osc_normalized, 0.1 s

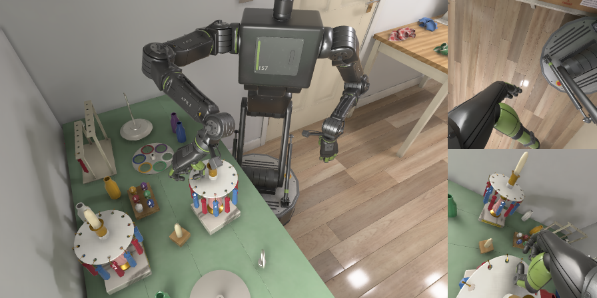R 551 -243 970, -1 3 -100, 23 -97 -3, 12, tips 18 28 106, 17 66 108, 6 43 73, -10 40 63, -22 40 57. L 85 268 698, -78 7 -62, -62 -19 76, 96, tips 15 12 123, 21 -106 124, 4 -106 125, -13 -107 122, -28 -104 102. Base. Camera 1026 -65 1630, -68 -10 -73, -13 99 -1

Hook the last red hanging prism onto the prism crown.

[-0.002, -0.003, 0.015, 0.000, 0.000, 0.000, 0.74, 0.000, 0.000, 0.000, 0.000, 0.000, 0.000, 0.000, 0.000, 0.000, 0.000, 0.000, 0.000, 0.000, 0.000, 0.000, 0.000, 0.000, 0.000, 0.000, 0.000, 0.000, -1.00, 0.000, 0.000, 0.000, 0.000, 0.000, 0.000, 0.000, 0.000, 0.000, 0.000, 0.000, 0.000, 0.000, 0.000, 0.000, 0.000, 0.000, 0.000]
